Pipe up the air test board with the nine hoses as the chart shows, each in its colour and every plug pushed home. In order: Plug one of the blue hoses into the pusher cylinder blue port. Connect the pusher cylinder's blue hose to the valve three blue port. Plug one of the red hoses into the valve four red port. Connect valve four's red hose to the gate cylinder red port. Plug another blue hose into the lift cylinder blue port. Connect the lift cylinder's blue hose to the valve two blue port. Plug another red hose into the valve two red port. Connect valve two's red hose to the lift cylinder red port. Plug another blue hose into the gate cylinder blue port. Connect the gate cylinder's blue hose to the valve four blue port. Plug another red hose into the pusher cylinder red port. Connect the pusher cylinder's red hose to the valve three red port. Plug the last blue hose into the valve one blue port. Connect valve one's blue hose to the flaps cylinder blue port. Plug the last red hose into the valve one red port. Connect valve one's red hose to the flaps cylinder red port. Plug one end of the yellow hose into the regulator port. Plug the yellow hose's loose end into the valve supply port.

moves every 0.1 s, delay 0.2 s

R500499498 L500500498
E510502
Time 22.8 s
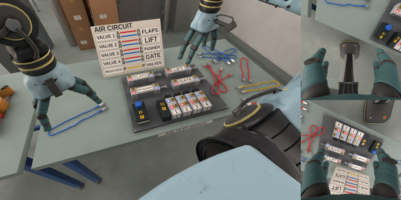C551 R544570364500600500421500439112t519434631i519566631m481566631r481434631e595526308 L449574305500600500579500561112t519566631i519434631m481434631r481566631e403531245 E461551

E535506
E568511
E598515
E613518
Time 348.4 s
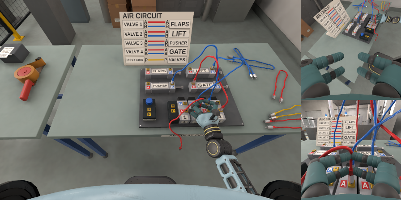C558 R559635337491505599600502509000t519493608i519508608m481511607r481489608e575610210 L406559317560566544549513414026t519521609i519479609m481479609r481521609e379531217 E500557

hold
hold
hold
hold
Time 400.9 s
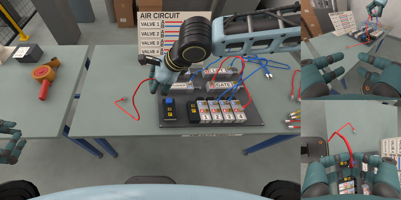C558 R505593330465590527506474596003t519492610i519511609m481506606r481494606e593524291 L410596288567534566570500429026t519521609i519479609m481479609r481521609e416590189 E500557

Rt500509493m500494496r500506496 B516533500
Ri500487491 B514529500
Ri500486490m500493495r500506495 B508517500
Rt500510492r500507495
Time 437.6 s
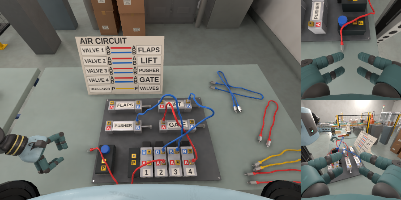C558 R609566304405517525526500597034t519475610i519525609m481525609r481475609e619573225 L419639280557582498497500400026t519521609i519479609m481479609r481521609e389586204 E500557

B513480500
B508487500
hold
hold
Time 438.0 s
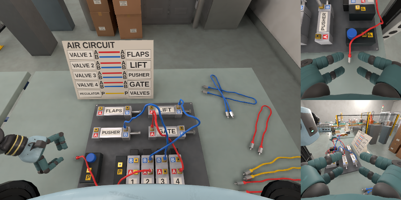C558 R609566304405517525526500597034t519475610i519525609m481525609r481475609e620573226 L419639280557582498497500400026t519521609i519479609m481479609r481521609e391586205 E500557

hold
hold
hold
hold
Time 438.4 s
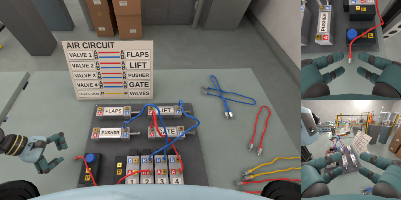C558 R609565304405517525526500597034t519475610i519525609m481525609r481475609e623573228 L420639281558582498497500400026t519521609i519479609m481479609r481521609e393586206 E500557

hold
hold
hold
L502509500498502499500
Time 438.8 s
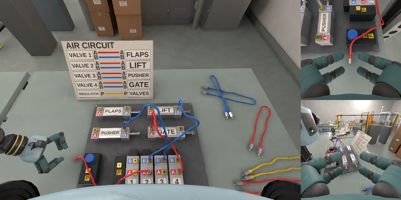C558 R609565304405517525526500597034t519475610i519525609m481525609r481475609e622573227 L420639281558582498497500400026t519521609i519479609m481479609r481521609e392586206 E500557

L506518501495505498500
L509525502493506497500
L509526502493507497500
L509526501493506497500
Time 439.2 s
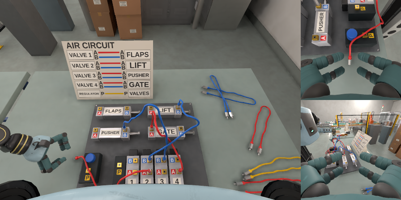C558 R609565304405517525526500597034t519475610i519525609m481525609r481475609e622573228 L421643281559581493494497400026t519521609i519479609m481479609r481521609e392586208 E500557

L509526501494506497500
L511523499496504498500
L511518497
L510514496
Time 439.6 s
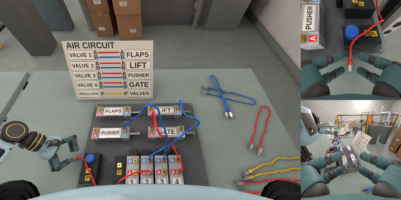C558 R609565304405518525526500597034t519475610i519525609m481525609r481475609e622573227 L425652281561577482486488402026t519521609i519479609m481479609r481521609e389589216 E500557

L508510496500500500500
L506508497
L504505499
L502503499
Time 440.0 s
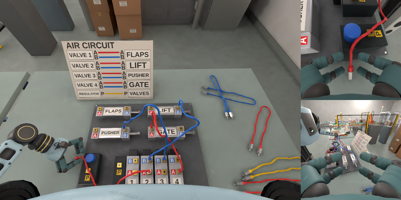C558 R609565304405517525526500597034t519475610i519525609m481525609r481475609e622573227 L428657280561577480484488402026t519521609i519479609m481479609r481521609e390591218 E500557

hold
hold
hold
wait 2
L499500499
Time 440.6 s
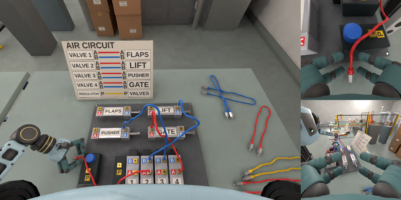C558 R609565304405517525526500597034t519475610i519525609m481525609r481475609e622573227 L429658280561577481485488402026t519521609i519479609m481479609r481521609e391592218 E500557

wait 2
L499501498t500495500i500505500m500505500r500495500
hold
Lt500495500i500503500m500505500r500495500
Lt500495500i500500499m500505500r500495500
Lt500495500m500505500r500495500
Lt500495500m500505500r500495500
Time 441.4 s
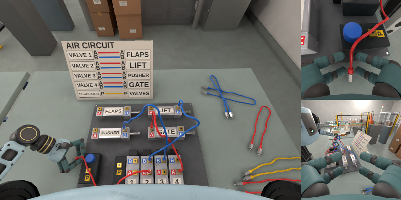C558 R609565304405517525526500597034t519475610i519525609m481525609r481475609e622573227 L429658280561577481485488402020t519516609i519480610m481483609r481517609e391592218 E500557

Lt500495500m500505500r500495500
Lt500495500m500499500r500500499
Lt500495500m500499500r500501500
Lt500495500m500500499r500501499
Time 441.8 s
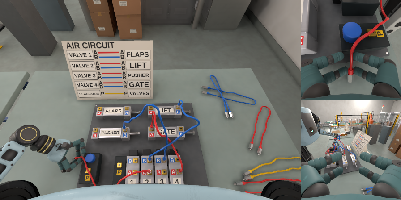C558 R609565304405517525526500597034t519475610i519525609m481525609r481475609e622573227 L429658279561577481485488402015t519510609i519479609m481488610r481512610e391592218 E500557

Lt500495500
Lt500495500
Lt500498498i500505498m500505497r500496498
Lt500496496i500511495m500510494r500490495
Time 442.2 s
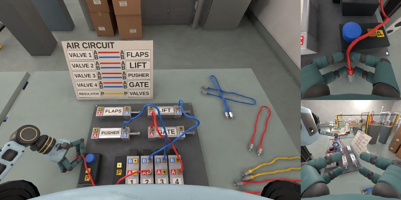C558 R609565304405517525526500597034t519475610i519525609m481525609r481475609e622573227 L429658279561577481485488402009t519504609i519479609m481487610r481513609e391592218 E500557

Lt500494493i500516490m500515489r500486490
Lt500494494i500516489m500515489r500486490
Li500515489m500515489
Lt500497499i500514490r500486491
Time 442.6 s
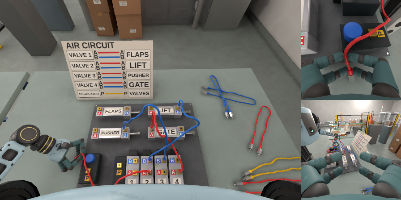C558 R609565304405517525526500597034t519475610i519525609m481525609r481475609e622573227 L429658280561577481485487402002t519499606i519481609m481489609r481510608e391592218 E500557

hold
Lm500515489
Lt500498499i500515490m500516489r500486490
hold
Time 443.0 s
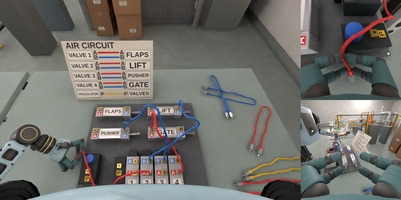C558 R609565304405517525526500597034t519475610i519525609m481525609r481475609e622573226 L429658280561577481485487402000t519496604i519483609m481489609r481510608e391592217 E500557

L498498496m500516488
L496496498r500486490
L494490500
L494484501
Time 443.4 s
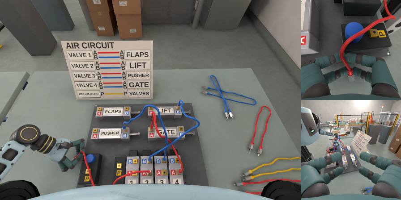C558 R609566304405517525526500597034t519475610i519525609m481525609r481475609e622573226 L429658280561577481485487402000t519496604i519483609m481489610r481510608e391592217 E500557

L496479503t500497498i500512491
L499475505
L501478505
L501486502
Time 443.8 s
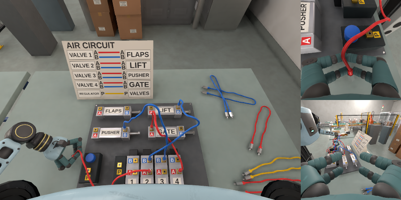C558 R609565304405517525526500597034t519475610i519525609m481525609r481475609e622573228 L427653281561577481485488402000t519497605i519487608m481489610r481510608e390590219 E500557

hold
L500498499
hold
hold
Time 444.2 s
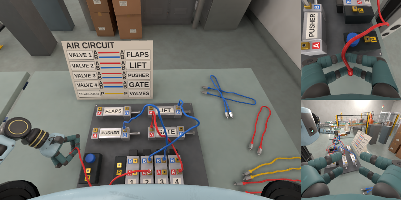C558 R609565304405517525526500597034t519475610i519525609m481525609r481475609e622573227 L428648282561577481485488402000t519497605i519487608m481489610r481510608e388589218 E500557

L501486506500500499500
L502471512499500498500
L505456519499500496500
L507448522499500493500
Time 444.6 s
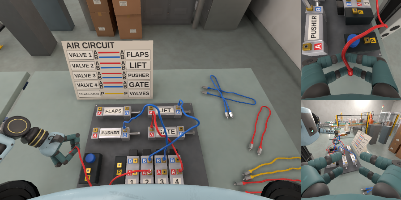C558 R609565304405517525526500597034t519475610i519525609m481525609r481475609e622573227 L428645283561577481484488402000t519497605i519487608m481489610r481510608e388589219 E500557

L509444525499499491500
L510442526500499490500
L512443527501499489500
L514443527503498488500
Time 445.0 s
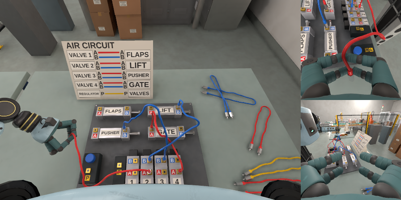C558 R609565304405517525526500597034t519475610i519525609m481525609r481475609e622573227 L431628291567572480484487402000t519497605i519487608m481489610r481510608e386588225 E500557

L517445528504498487500
L520446529504497487500
L524448530505497486500
L527451531505497486500
